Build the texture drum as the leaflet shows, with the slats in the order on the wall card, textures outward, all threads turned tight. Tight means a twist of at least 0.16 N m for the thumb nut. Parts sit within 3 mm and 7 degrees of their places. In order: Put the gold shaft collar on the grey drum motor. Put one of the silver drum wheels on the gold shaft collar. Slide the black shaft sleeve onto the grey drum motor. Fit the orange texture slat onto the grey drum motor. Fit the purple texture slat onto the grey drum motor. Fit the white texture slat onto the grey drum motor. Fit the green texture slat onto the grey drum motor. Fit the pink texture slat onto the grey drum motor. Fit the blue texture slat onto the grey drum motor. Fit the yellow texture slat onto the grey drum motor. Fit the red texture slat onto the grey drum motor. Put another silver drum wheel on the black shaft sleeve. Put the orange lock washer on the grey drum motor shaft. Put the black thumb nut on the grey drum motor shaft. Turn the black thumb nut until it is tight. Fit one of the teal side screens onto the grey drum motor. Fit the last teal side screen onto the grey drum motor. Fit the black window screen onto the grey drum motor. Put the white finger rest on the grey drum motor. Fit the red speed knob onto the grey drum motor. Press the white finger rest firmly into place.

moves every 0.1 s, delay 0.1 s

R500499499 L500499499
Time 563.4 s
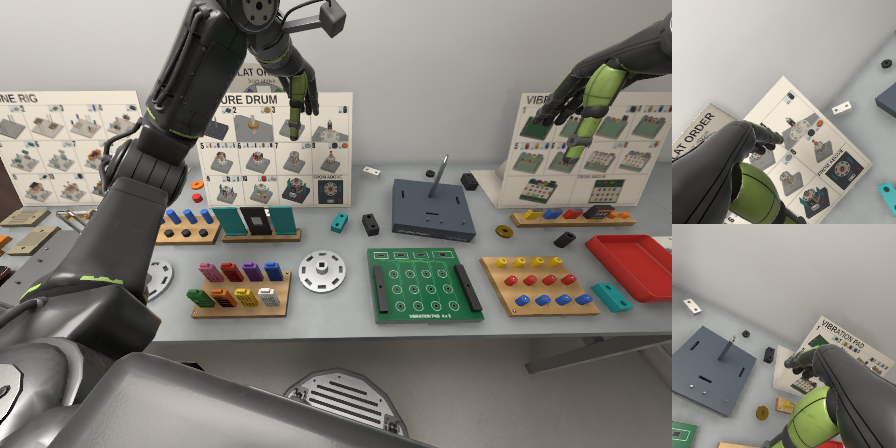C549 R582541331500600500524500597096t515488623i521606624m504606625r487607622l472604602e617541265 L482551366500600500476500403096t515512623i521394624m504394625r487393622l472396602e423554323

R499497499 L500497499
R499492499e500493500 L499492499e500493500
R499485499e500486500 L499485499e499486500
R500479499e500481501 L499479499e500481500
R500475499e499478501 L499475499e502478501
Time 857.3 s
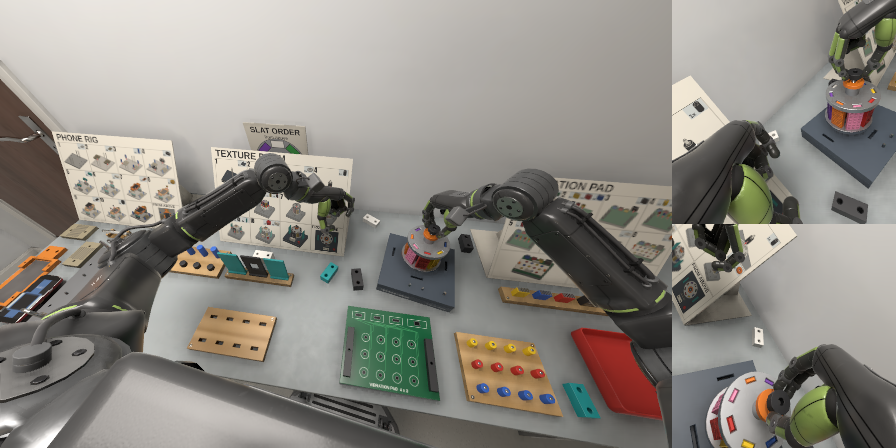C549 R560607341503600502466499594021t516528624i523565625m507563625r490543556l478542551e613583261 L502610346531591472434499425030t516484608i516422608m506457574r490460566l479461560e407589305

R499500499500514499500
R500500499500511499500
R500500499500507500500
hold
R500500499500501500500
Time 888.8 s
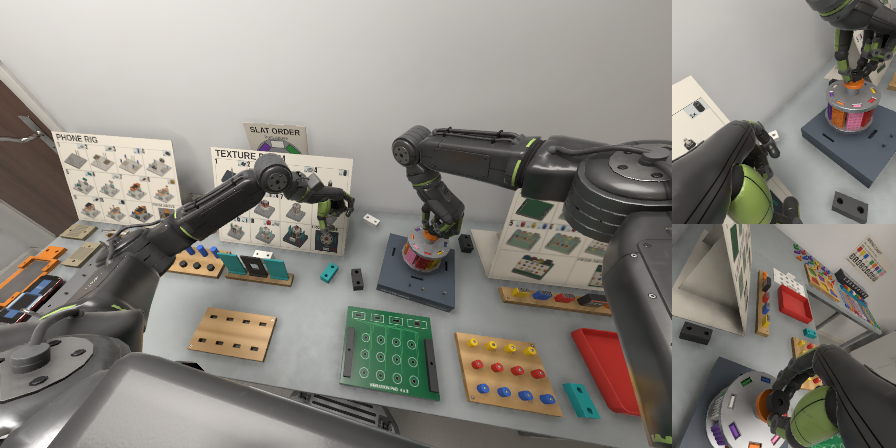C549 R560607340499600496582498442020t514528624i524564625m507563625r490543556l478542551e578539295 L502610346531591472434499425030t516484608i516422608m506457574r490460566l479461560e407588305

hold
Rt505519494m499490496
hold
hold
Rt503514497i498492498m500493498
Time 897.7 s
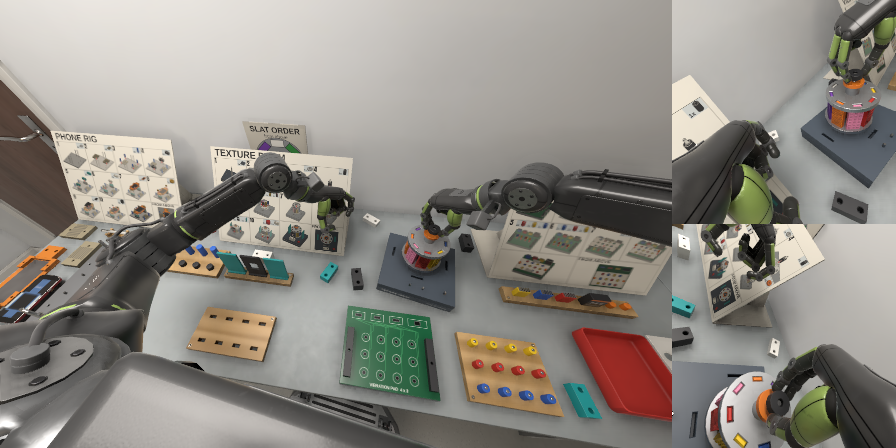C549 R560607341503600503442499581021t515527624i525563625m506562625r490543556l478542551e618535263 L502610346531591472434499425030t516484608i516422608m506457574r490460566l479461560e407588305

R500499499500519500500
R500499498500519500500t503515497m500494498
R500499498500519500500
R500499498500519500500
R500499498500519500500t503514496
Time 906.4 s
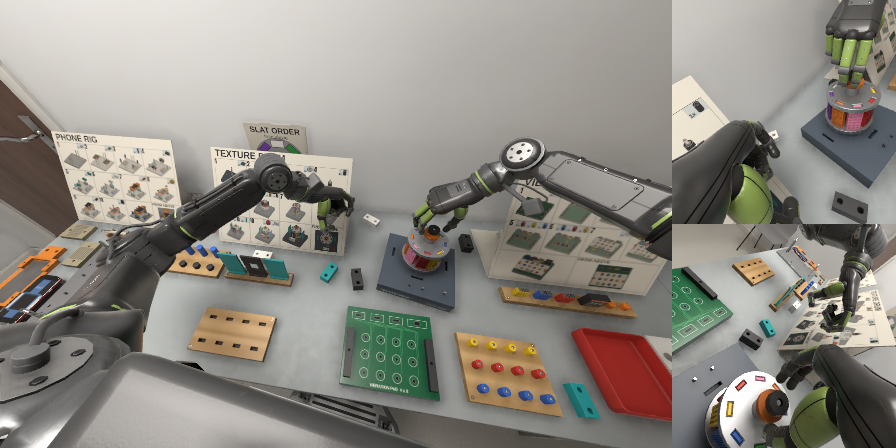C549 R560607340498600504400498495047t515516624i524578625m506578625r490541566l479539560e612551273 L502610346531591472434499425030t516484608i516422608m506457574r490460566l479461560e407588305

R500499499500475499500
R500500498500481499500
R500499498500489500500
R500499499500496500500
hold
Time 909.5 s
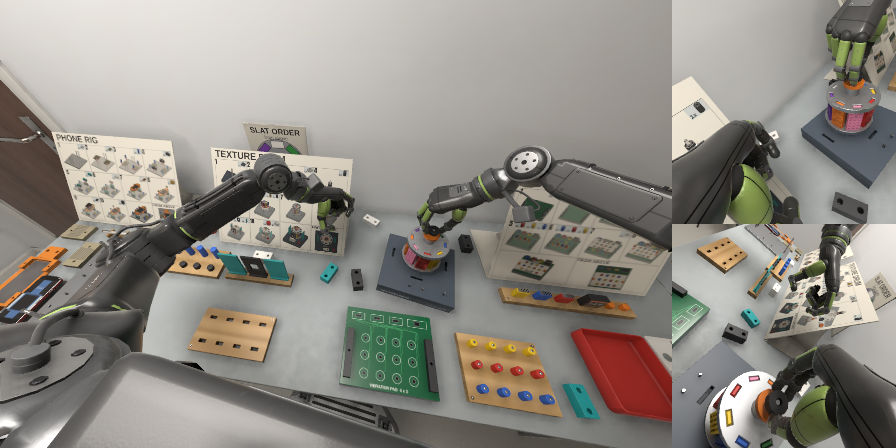C549 R560608341500600504404499527020t513527624i525563626m505561625r490541557l479541552e616549268 L501610346531591472434500425030t516484608i516422608m506457574r490460566l479461560e406588304

R499499498501518500500t505515496i498490497m500495498l500501499
R499499499500518500500t505517495i498489497r500501499
R499499499499518500500t505519494i498488496m500493497r499501499
R499499498500518500500t505521494e500485497
R499499498500517500500
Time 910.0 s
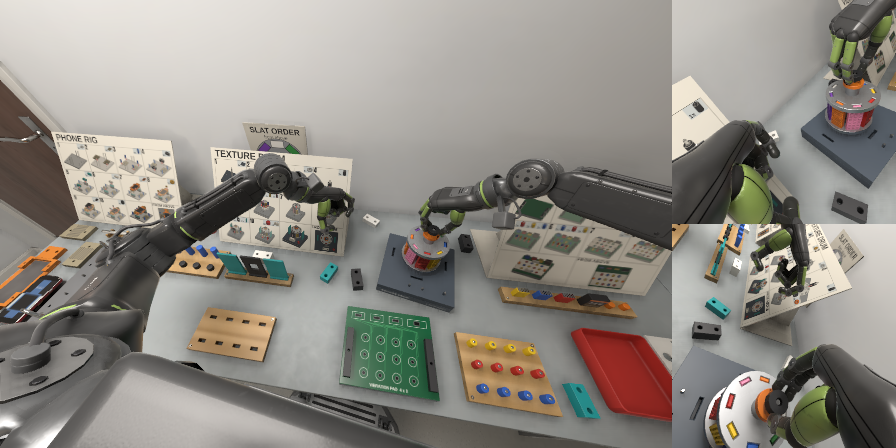C549 R560608341501600504419499558020t514527624i524564626m505561625r490542556l478542551e619545264 L501610346531591472434499425030t516484608i516422608m506457574r490460566l479461560e406588305

R498498498500515500500t506521494
R498499498500512500500
R498499498500509499500
R498499498500506499500
hold
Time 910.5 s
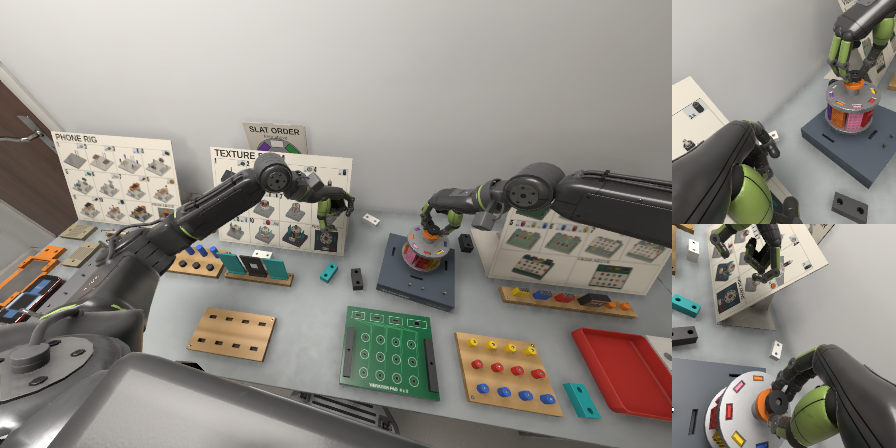C549 R560607341502600504436499577019t514528624i525563626m505561625r489543556l478542551e618538262 L501610346531591472434499425030t516484608i516422608m506457574r490460566l479461560e406588305

R498499498500500500500
hold
hold
R498499497500502500500t507521493i497487496
R498498496500505500500
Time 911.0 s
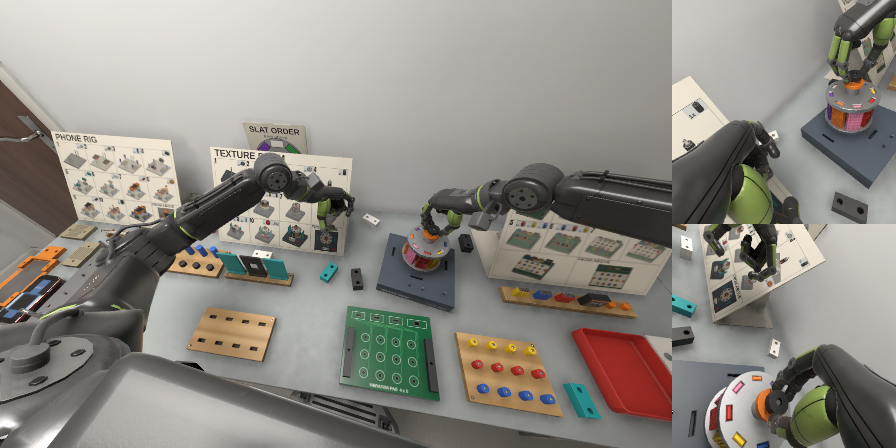C549 R560607341502600504438498579019t514528624i525564626m505561625r489543556l478542551e618537262 L501610346531591472434499425030t516484608i516422608m506457574r490460566l479461560e406588305

R498498496500509500500
R498498497500512500500
R497499497499514499500t508520494e495491505
R497499497499515499500e494492506
R497499497500515500500e496496505
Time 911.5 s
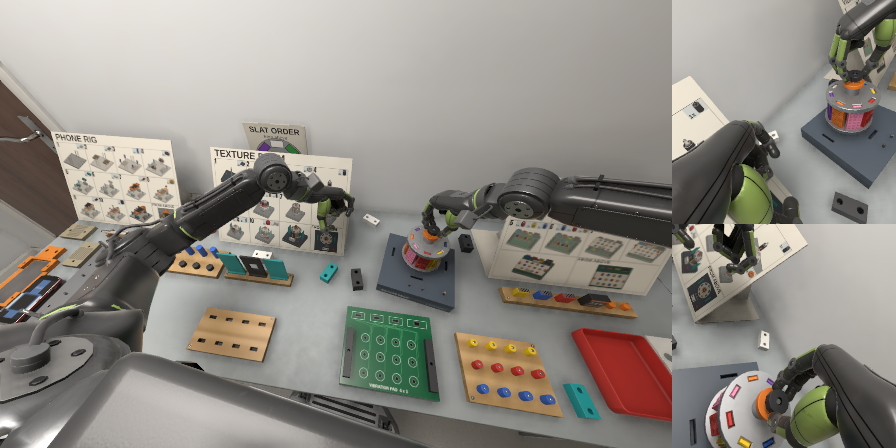C549 R560607340503600503456499590019t514528624i524564626m505561625r489543556l478542551e618535262 L501610346531591472434499425030t516484608i516422608m506457574r490460566l479461560e406588304

R497499497500514500500
R497499498500511500500
R497499498500508500500
R497499498499505499500
hold
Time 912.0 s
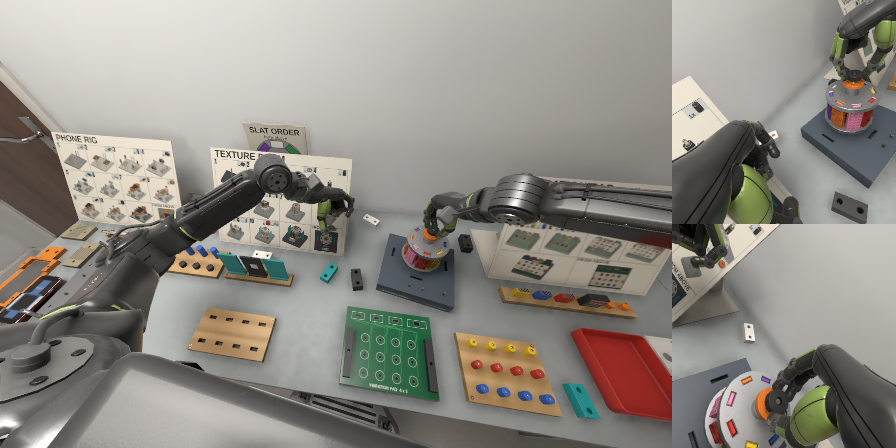C549 R561608340503600503476498597019t515528624i524565626m505561625r489543556l478542551e617534264 L501610346531591472434499425030t516484608i516422608m506457574r490460566l479461560e406588305

hold
R497499498500503500500
R497499498500507500500
R497499498500510500500
R497499499500513500500
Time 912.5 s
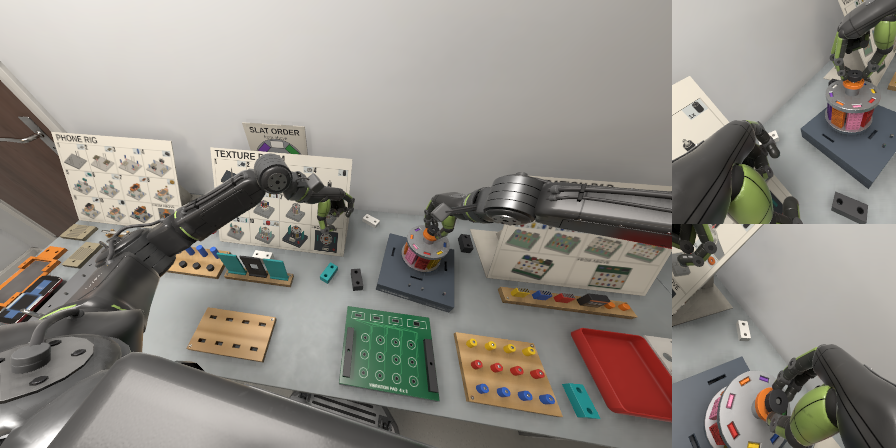C549 R561608340503600502484498599019t515528624i524565626m505561625r489543556l478542551e616534264 L501610346531591472434499425030t516484608i516422608m506457574r490460566l479461560e406588305

R497499499499516500500
R497499498499517500500e490497512
R497499498500518499500
R497499499500518499500
R497499499500518500500
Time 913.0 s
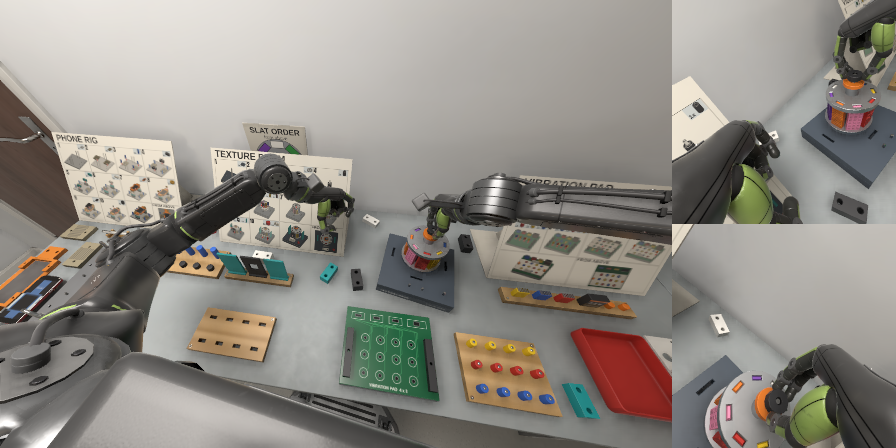C549 R561608340504600501515498599019t516528624i524565626m505561625r489543556l478542551e613534269 L501611346531591472434499425030t516484608i516422608m506457574r490460566l479461560e406588305

R498498499499518500500
R498499499499518499500t505520494i497485495
R497499499500518499500e485498514
R497499499500518500500e485498514
R498498500499518500500e485499514
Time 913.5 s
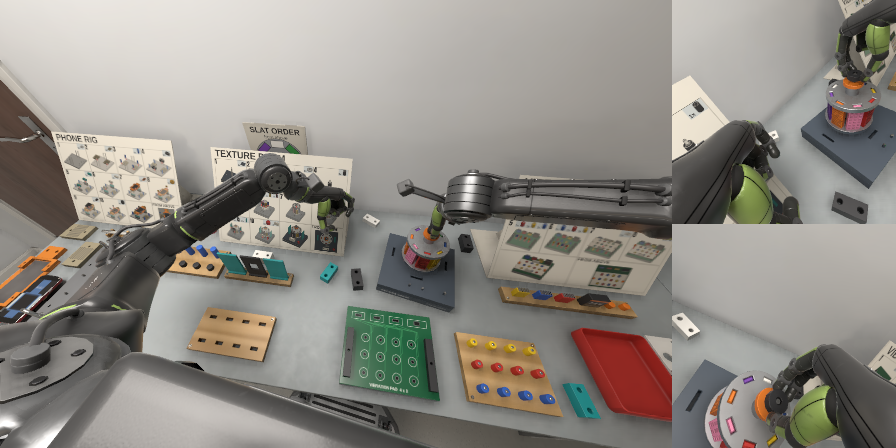C549 R561607340504600500547498588019t516528624i524565626m505561625r489543556l478542551e607533275 L501610346531591472434499425030t516484608i516422608m506457574r490460566l479461560e406588305

R498499500499518500500
R497499499500518499500
R497499499500518499500
R498499500500518500500
R498498500499517500500
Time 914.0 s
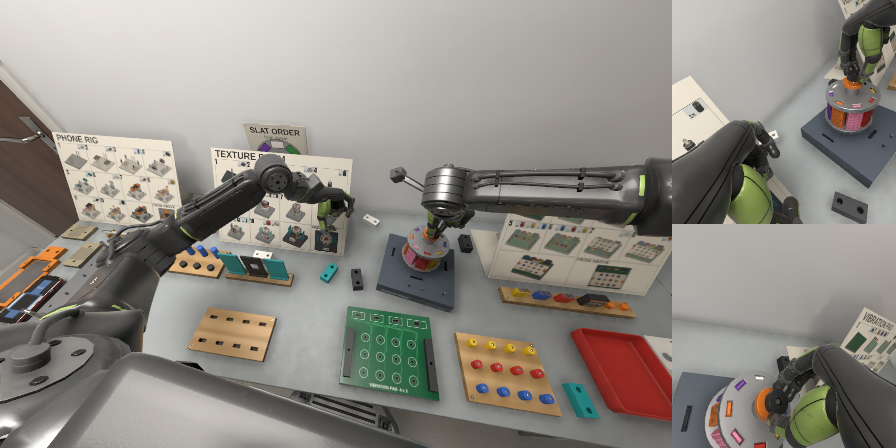C549 R561608340504600498574498567019t515528624i524564626m505561624r489543556l478542551e600534281 L501611346531591472434499425030t516484608i516422608m506457574r490460566l479461560e406588305

R498498500499515500500
R498499500500512500500e489500507
R498499500500509500500t504520494m501495498
hold
hold
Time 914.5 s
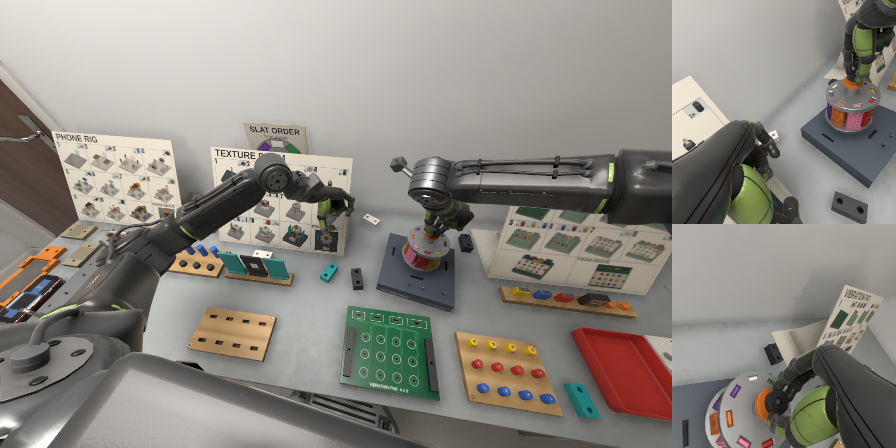C549 R561607340503600497588499548020t515528624i524564626m506561625r489543556l478542551e595534285 L502610346531591472434499425030t516484608i516422608m506457574r490460566l479461560e407588305

hold
R498499500500504500500
R498499500500508500500
R498499501499510500500
R499499501499513500500
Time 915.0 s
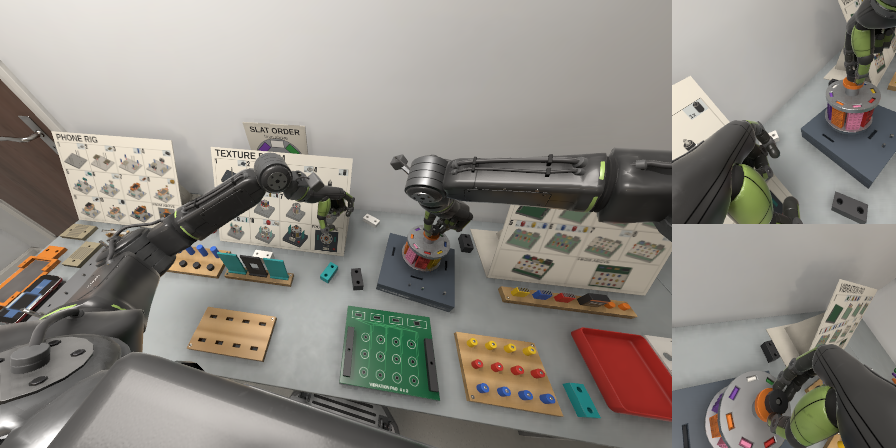C549 R561607340503600497591499541020t514528624i524564626m506561625r489543556l478542551e594535286 L502610346531591472434499425030t516484608i516422608m506457574r490460566l479461560e407588305

R499498500500516500500
R499498500500518500500
R499499500500518500500
R499499500500518500500e487503507
R499498500500518500500t507520494i498486496e485498507
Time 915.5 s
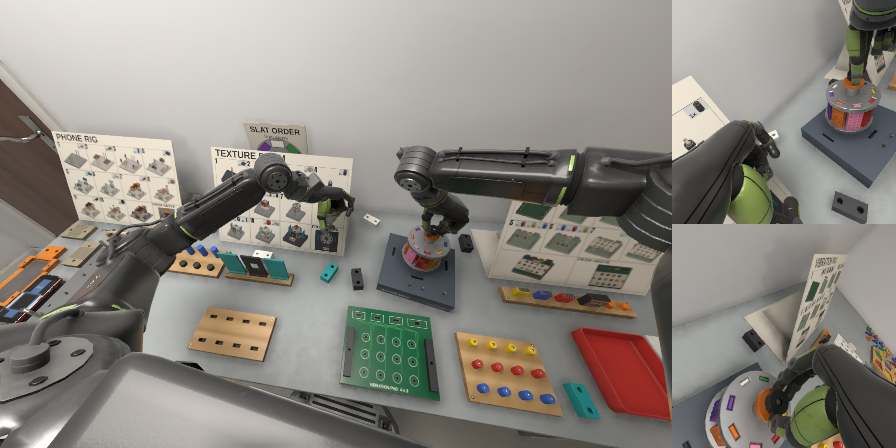C549 R561607340502600496599499511020t514528624i524564626m506561625r489543556l478542551e589537289 L502610346531591472434499425030t516484608i516422608m506457574r490460566l479461560e407588305

R500498500500518500500e484496507
R500499501500518500500e487499506
R500499501499518500500
R500499501499518500500
R500499501500519500500
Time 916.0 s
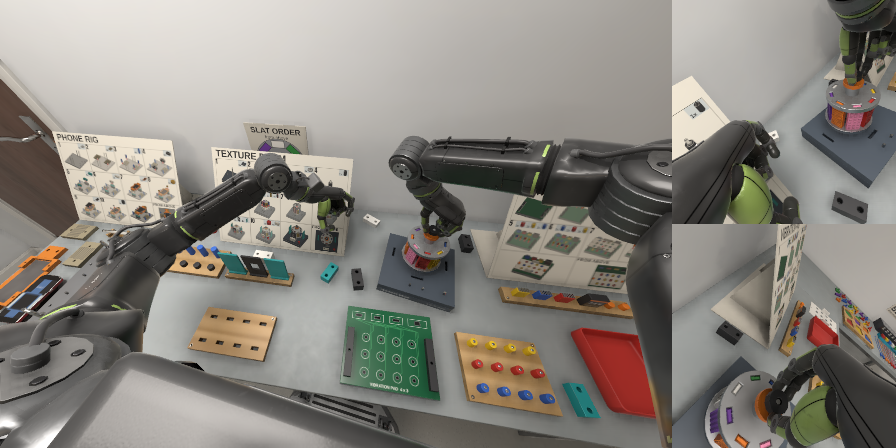C549 R561608340501600496597498478020t514528624i524564626m506561625r489543556l478542551e583537293 L502610346531591472434499425030t516484608i516422608m506457574r490460566l479461560e407588305

R500499501500519500500
R500499501500518501500e490501504
R501499501500517501500e489496503
R501499501500515500500
R501499501500512500500
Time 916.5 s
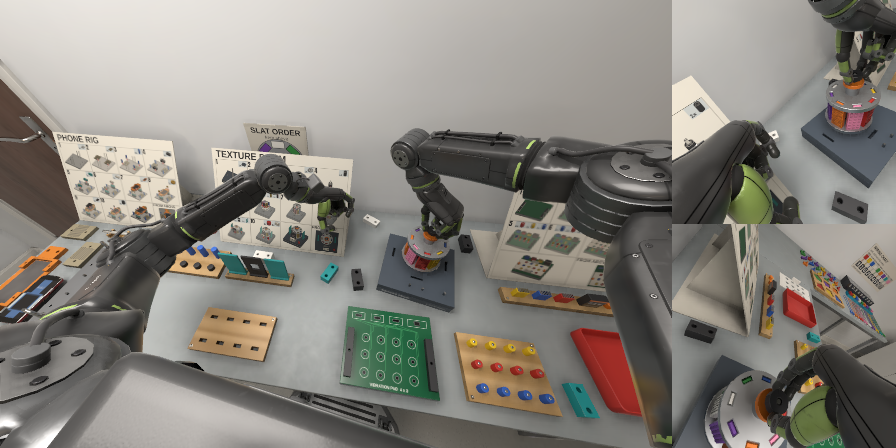C549 R560608340499600496585498447020t514528624i524564626m506562625r489543556l478542551e578539295 L502611346531591472434499425030t516484608i516422608m506457574r490460566l479461560e407588305

R501499501500509501500
hold
Rt508520494i498486495m499493497
R501499501501501500500
hold
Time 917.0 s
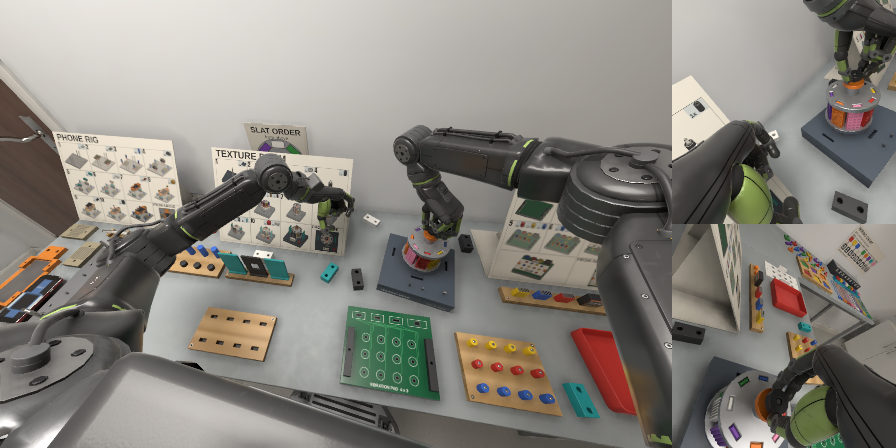C549 R560608340499600496579498438020t514528624i524564626m506562625r489543556l478542551e577540295 L502610346532591472434500425030t516484608i516422608m506457574r490460566l479461560e407588305

R501499501500500500500
hold
Rt506515496i498489497m500495498
Rt502505499i499496499m500498499
Rt500499500i500501500m500501500
Rt500497500i500503500m500503500
Rt501495500i500505500m500505500
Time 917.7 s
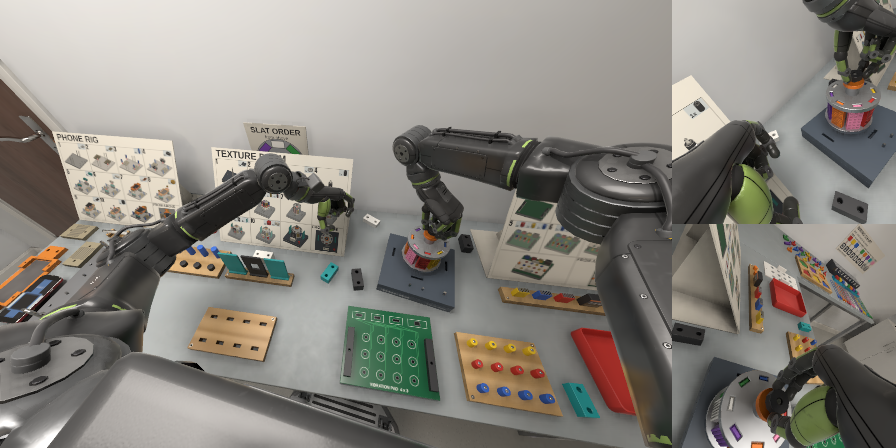C549 R560608340499600496578498438022t514528624i524566626m505563625r489543556l478542551e577540295 L502610346532591472434499425030t516484608i516422608m506457574r490460566l479461560e407588305

Rt501486500i500514499m501515500r500500503l500498504
Rt501490500i499511499m501516500r500499504l500499503
Ri499506499m501510500r500498507l501498505
Rt500499500m501502500r500499504l501499503
Ri500499500m501498500r500501503
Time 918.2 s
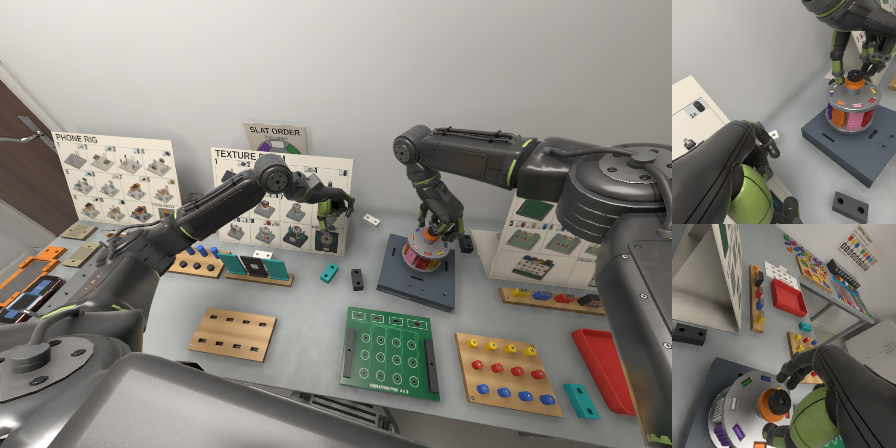C549 R560608340499600496578498438048t515516624i524579625m506580625r490541560l478540554e577540295 L502611346531591472434499425030t516484608i516422608m506457574r490460566l479461560e407588304

R501499498500499500500m500498500r500500502l500500502
R501499498500493500500
R501498499500486501500r500500502l500500502
R500498499500479501500r500500502
R500499498500473500500l501500502
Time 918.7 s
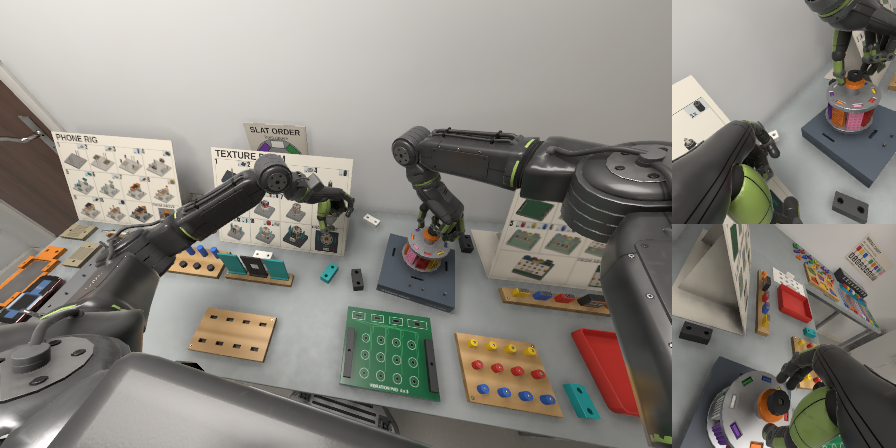C549 R560608340499600496584499446047t515515624i524578625m506578625r490541564l478539558e578539294 L502611346532591472434499425030t516484608i516422608m506457574r490460566l479461560e407588304

R501499498500468500500r500499501e510487493
R501499498500465500500e512485492
R501499498500465500500e515487490
R501499498501464500500e518489489
R501499498501464500500e520491487
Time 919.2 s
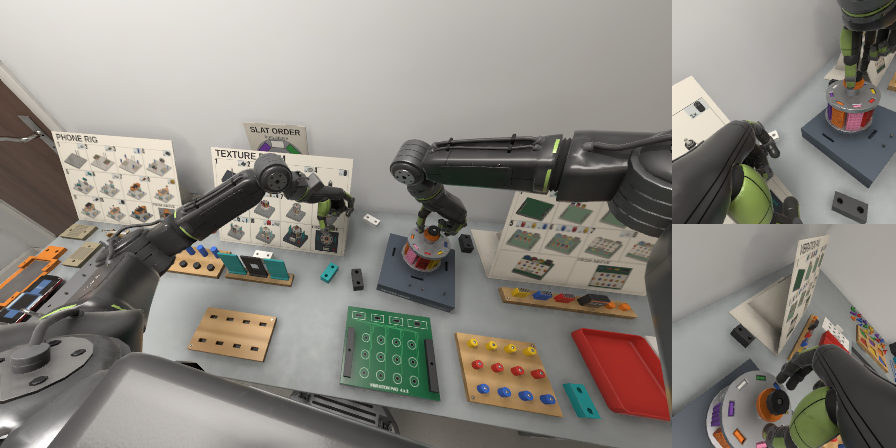C549 R560607340502600496600499504047t515515624i524578625m506578625r490540566l479539560e584532290 L502610346532591472434500425030t516484608i516422608m506457574r490460566l479461560e407588305

R500498499500464500500e521491486
R500499499500464500500e522493485
R500499499500464500500e524495483
R501499498500465500500e525497481
R501499498500464501500e526499479
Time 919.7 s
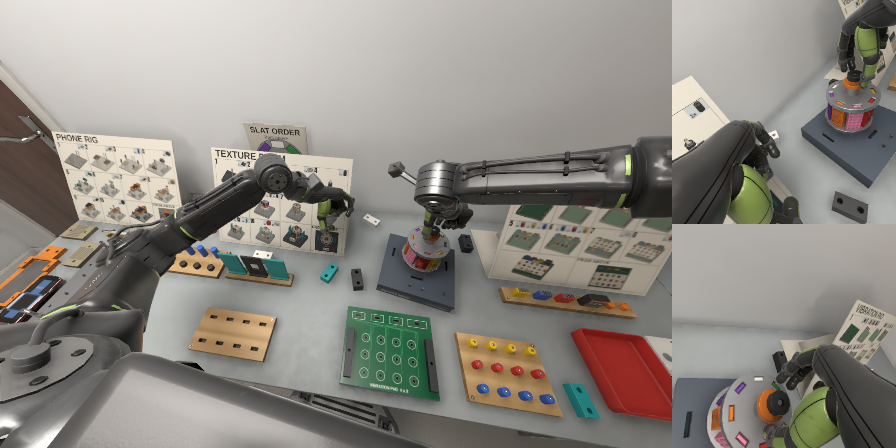C549 R560608340504600498574499567047t515515624i524578625m506578625r490540566l479539560e596528282 L502610346532591472434499425030t516484608i516422608m506457574r490460566l479461560e407588305

R501498499500464501500e526501478
R501499499500464500500e524503478
R500499498501464500500e522503478
R500499498500464501500e521505479
R500499498500464501500e520512481
